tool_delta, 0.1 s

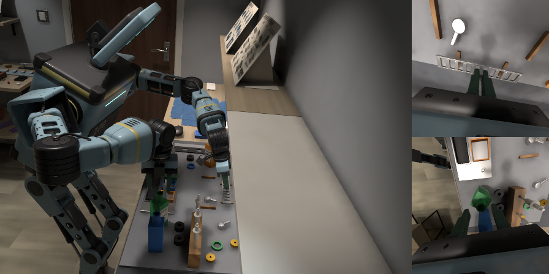R -98 658 863, 0 100 1, 99 0 11, 48. L 147 770 1068, 26 97 -2, 2 1 100, 7. Base. Camera 831, 4 47 88, 100 -8 0

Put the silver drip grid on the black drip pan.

R500500500500500500500 L521499477500500500493 B500500500
